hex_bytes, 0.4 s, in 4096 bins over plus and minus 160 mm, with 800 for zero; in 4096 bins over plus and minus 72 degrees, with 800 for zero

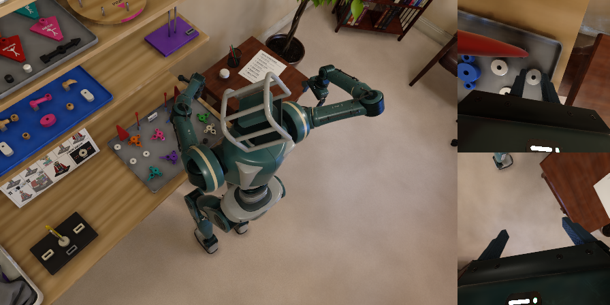R 615 1328 1023, 0 100 0, -40 0 92, 110. L 6 1526 1104, -16 98 14, 67 0 74, 30. Base. Camera 1553, 13 88 46, 99 -15 0

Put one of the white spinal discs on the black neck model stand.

8008008008008008000007E04C45A8800800800FFF800800800
